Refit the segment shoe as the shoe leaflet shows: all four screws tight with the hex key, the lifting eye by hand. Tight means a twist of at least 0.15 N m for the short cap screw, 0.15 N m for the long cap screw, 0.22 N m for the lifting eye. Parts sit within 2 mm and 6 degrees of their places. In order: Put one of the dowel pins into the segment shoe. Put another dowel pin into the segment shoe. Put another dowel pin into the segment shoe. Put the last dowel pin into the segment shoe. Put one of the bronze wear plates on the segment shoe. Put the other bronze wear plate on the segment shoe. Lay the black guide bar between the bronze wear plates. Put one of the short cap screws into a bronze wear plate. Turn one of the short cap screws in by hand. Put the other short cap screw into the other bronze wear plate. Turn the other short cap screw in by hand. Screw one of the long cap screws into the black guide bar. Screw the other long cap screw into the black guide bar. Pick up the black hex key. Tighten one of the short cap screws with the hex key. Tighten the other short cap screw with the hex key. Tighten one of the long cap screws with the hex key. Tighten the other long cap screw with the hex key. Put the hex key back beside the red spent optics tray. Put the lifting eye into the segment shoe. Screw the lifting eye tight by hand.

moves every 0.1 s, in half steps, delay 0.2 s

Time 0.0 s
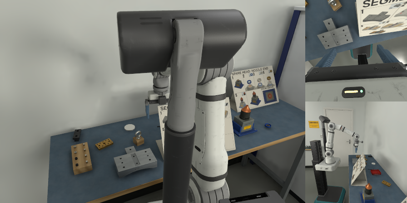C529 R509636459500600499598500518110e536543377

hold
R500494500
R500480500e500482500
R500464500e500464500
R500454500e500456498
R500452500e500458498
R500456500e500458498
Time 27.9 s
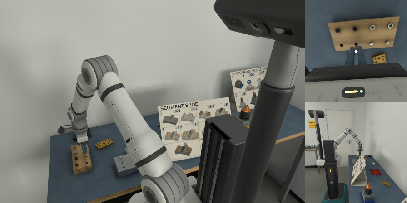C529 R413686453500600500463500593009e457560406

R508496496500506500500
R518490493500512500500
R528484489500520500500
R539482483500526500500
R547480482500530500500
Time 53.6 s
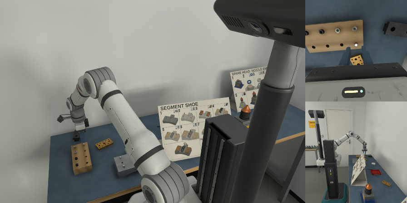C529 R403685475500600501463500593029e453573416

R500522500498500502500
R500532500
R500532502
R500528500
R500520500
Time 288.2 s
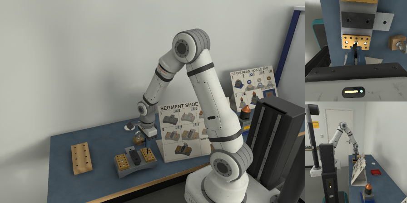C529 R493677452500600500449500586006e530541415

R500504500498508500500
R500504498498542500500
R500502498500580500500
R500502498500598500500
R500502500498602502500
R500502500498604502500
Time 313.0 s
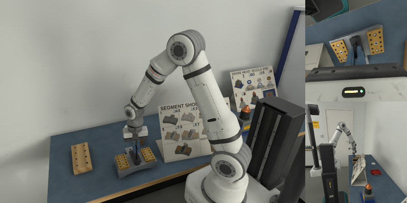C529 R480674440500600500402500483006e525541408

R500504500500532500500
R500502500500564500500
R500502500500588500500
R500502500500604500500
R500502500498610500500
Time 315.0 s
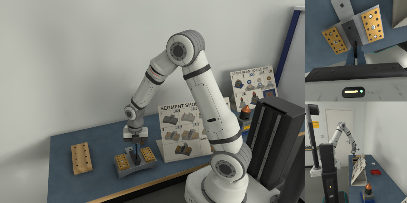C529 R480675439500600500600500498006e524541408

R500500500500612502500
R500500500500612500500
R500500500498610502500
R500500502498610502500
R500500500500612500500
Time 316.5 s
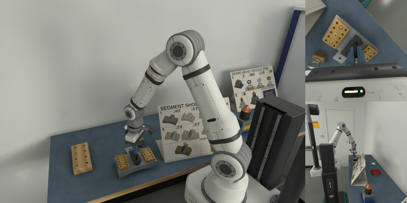C529 R480675440500600500461500408006e525541408

R500500500502412500500
R500500500500396500500
R500500500500390500500
R500500500500390500500
R500500500500390498500
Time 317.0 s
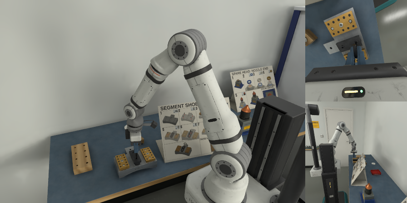C529 R480673439500600500521501402006e526540407

R500498500500390498500
R500500500500390500500
R500500500500390500500
R500500500500388500500
R500498500500388500500
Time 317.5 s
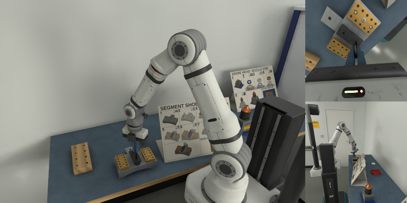C529 R480673439500600500595500469006e526540407

R500500500500390500500
R500500500502390500500
R500500500502388500500
R500498500502388498500
R500498500500390498500
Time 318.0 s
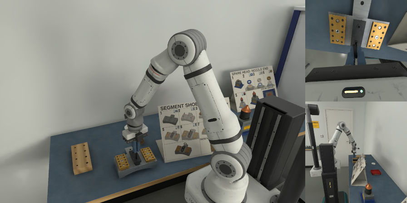C529 R480673439500600500575501566006e526540407

R500500500500390500500
R502500500500388500500
R502500500502388500500
R500500500502390500500
R500500500500390500500
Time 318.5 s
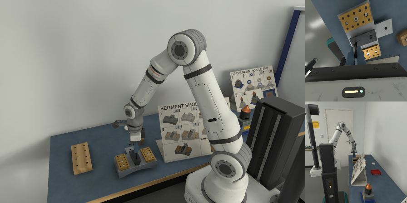C529 R480673439500600500480500598006e526540407

R500500500500388498500
R500500500500388500500
R498500500500390500500
R500498500502398500500
R500498500502434500500
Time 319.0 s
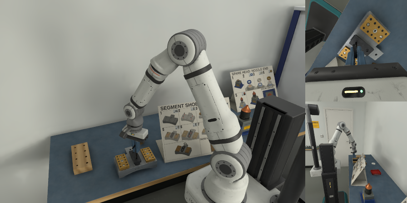C529 R480673439500600500405500532006e525540407

R500500500500476500500
hold
hold
hold
R502504500
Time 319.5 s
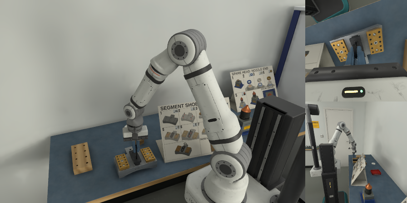C529 R480673440500600500401500483006e525540407

R500508500
R500508500
hold
R500502500
R500504500
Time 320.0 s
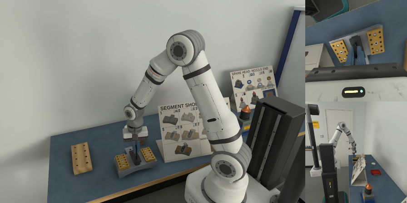C529 R480675440500600500401500483006e525541408

R500502500500522500500
R500502500500554500500
R500502500500582500500
R500502500498600500500
R500502500498608500500
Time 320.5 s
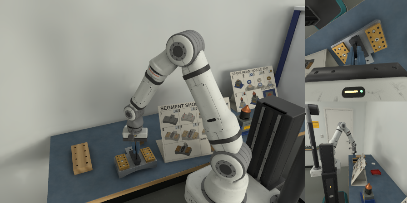C529 R480675440500600500401500510006e524541408

R500500500500610500500
R500500498500612500500
R500500500500612502500
R500500500500612502500
R500500500498612500500
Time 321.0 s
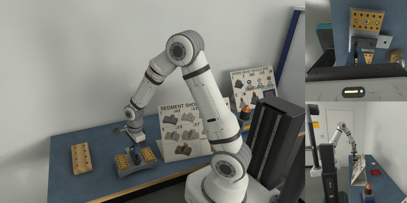C529 R480675440500600500457500590006e524541408

R500500500498610500500
R500500500500610500500
R500500500500610502500
R500500500500610502500
R500500500498612500500
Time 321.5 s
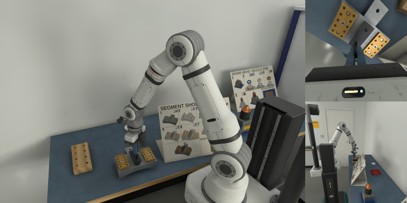C529 R480675440500600500556500583006e524541408

R500500500498612500500
R500500500500610500500
R500500500500610500500
R500500500500612500500
R500500500500612502500
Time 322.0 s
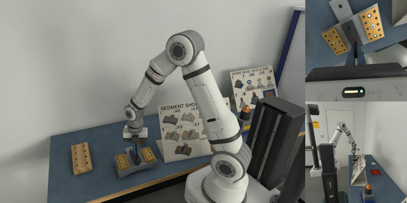C529 R480675439500600500600500494006e524541408

R500500500500610502500
R500500500500610500500
R500500500500612500500
R500500500500612500500
R500500500500610502500
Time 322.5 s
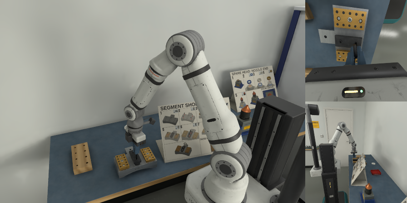C529 R480675439500600500545500411006e524541408

R500500500500608500500
R500500500500574500500
R500500500500530500500
hold
hold
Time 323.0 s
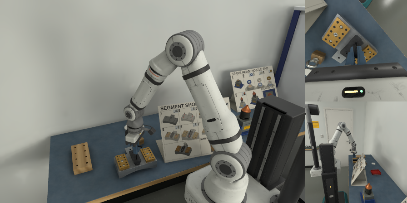C529 R480675439500600500464500407006e524541408

R500492500
R500486500500494500500
R502488500500468500500
R500496500500438500500
R500500500500414500500
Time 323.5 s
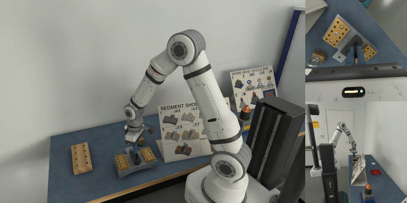C529 R480674439500600500466500406006e525540408

R500500500500398500500
R500500500500392500500
R500500500500390500500
R500500500500388500500
R500498500500388500500
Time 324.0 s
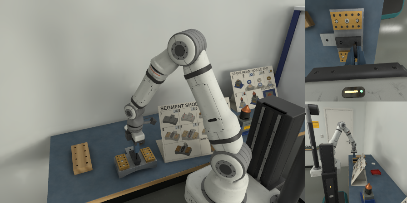C529 R480674439500600500551500414006e525540407

R500498500500390498500
R500500500502390498500
R500500500502388500500
R500500500500388500500
R500500500500390500500
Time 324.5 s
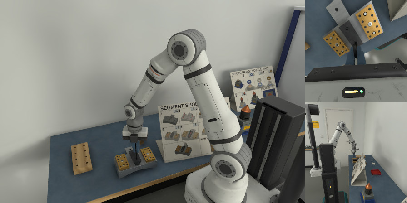C529 R480674439500600500600500501006e525540407

R500500500500390500500
R500498500500390498500
R500498500502388498500
R500500500502388500500
R500500500500390500500
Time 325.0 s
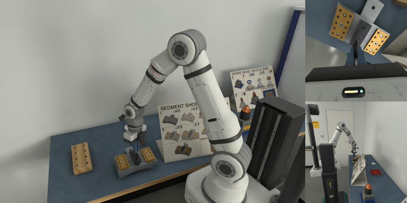C529 R480673439500600500550500587006e525540408

R500500500500390500500
R500500500500388500500
R500500500500388500500
R500500500502390500500
R500500500502390500500
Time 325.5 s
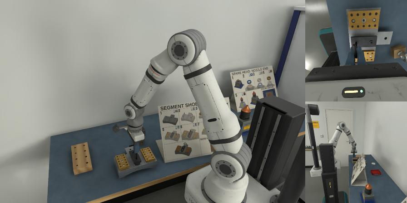C529 R480674439500600500450500586006e525540407

R500498500500388498500
R500498500500388498500
R500500500500396500500
R502500500500436502500
R500500500500478500500
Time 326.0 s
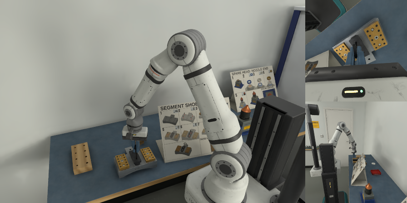C529 R480674439501600500400501501006e525540407

R500500500
R500500500500500500500
hold
hold
hold
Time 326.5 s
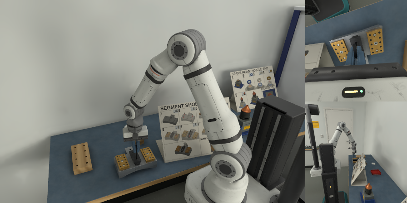C529 R480674439500600500402500482006e525540408

R498504500
R500508500
R500508500
hold
R500502500
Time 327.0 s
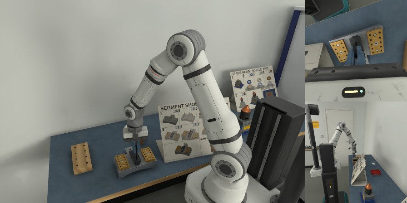C529 R480674440500600500402500482006e525541408

R500504500
R500504500500508500500
R500502500500520500500
R500502500500552500500
R500502500500586500500
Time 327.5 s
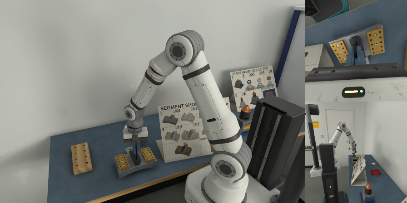C529 R480675440500600500401500486006e524541408

R500502500500606500500
R500502500500612500500
R500502500500612500500
R500502500500612500500
R500500500498612502500
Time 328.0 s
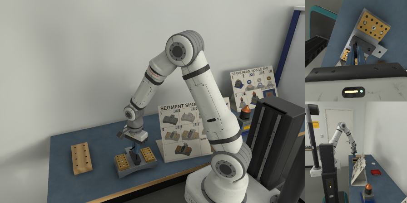C529 R480675440500600500425500566006e524541408

R500500500498612502500
R500500500500612500500
R500500498500610500500
R500500500500610500500
R500500500498610502500
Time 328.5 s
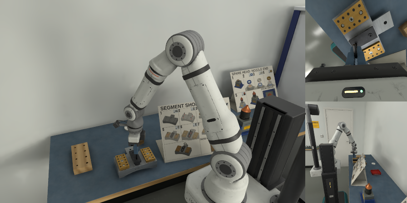C529 R480675440501600500519500598006e524541408

R500500500498610500500
R500500500500612500500
R500500500500612500500
R500500500500610502500
R500500500500586502500
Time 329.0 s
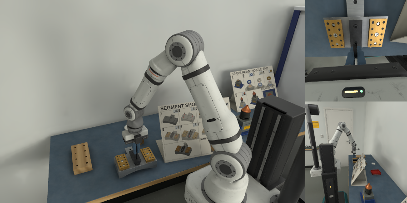C529 R480676439500600500594500533006e524541408

R500500500500552500500
R500500500500532500500
R500500500500528500500
R500500500500528500500
R500500500500526500500
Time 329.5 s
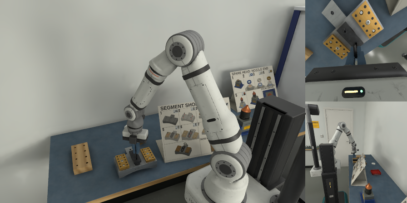C529 R480676439500600500597500474006e524541408

R500500500500526500500
R500500500500528500500
R500500500500528500500
R500500500500528502500
R500500500500520502500
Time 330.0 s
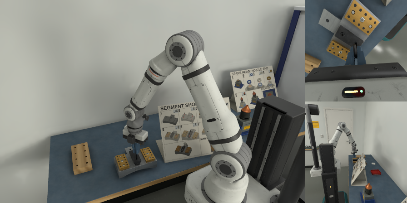C529 R480676439500600500587500451006e524541408

R500500500500510502500
hold
hold
R500500500500488500500
R500498500500478500500
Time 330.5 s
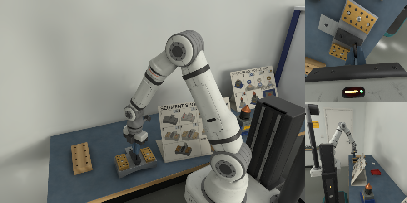C529 R480676439500600500581500441006e524541408

R500488500500482500500
R500478500
R500472502
R496474508
R491484520
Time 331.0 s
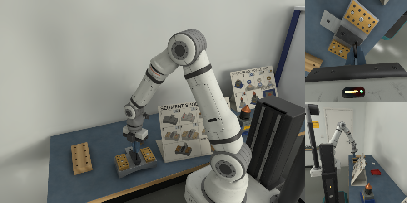C529 R480673439500600500587500451006e526540407

R487496530
R485504537
R483506539
R485504533
R489502522500492500500
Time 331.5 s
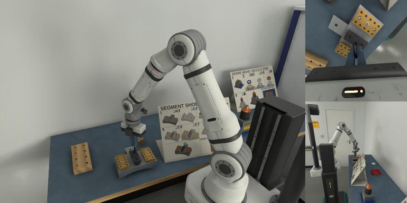C529 R477670445500600500587500451006e526541409

R496500510500458500500
R500500504502420500500
R500500500502402500500
R500500500500400500500
R500500500500400498500
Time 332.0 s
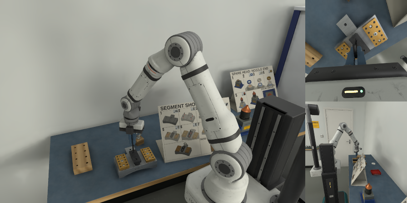C529 R475671451500600500599500489006e524543412

R500500500500400498500
R500498500500400500500
R502498500500400500500
R502500500500400498500
R500500500500400498500
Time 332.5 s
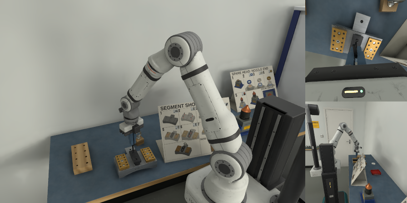C529 R475671451500600500567500574006e524543412

R498500500500400500500
R500500500500400500500
R500500500502398500500
R500500500502398500500
R500498500500400500500
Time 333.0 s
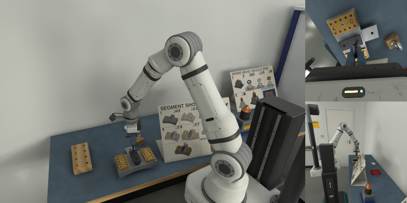C529 R475671451501600500480500598006e524543412

R502498500500400500500
R500500500500400500500
R500500500500400498500
R500500500502400498500
R500500500502406500500
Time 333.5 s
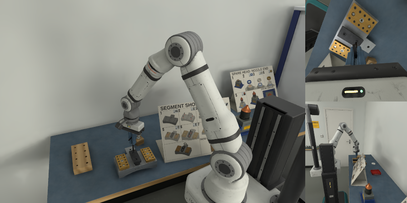C529 R475671451500600500409500541006e524542412

R500500500500440500500
hold
R500500500
R500498500500500500500
R500500500
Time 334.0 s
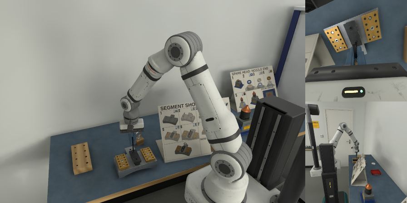C529 R475671451500600501401500487006e524543412

R500504502
R500508502500498500500
R500510504
R502510504498498500500
R500510502
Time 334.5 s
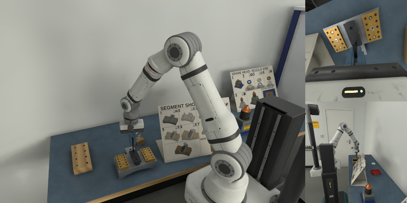C529 R475672451500600501401500486006e523543413

R500510500
hold
hold
hold
R500502500
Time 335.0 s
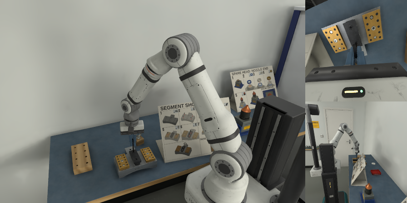C529 R475674452500600500401500485006e522544414

R500504500500506500500
R500504498500534500500
R500502498500568500500
R500500500500592502500
R500500500498604502500
R500500500498610500500
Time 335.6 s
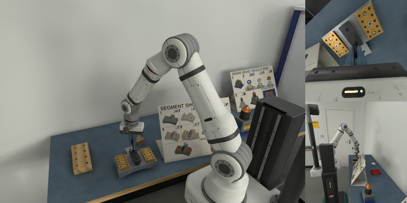C529 R475675452500600501401500511006e522544414

R500500500498612500500
R500500498500610500500
R500500498500610500500
R500500500498612500500
R500500500498612502500
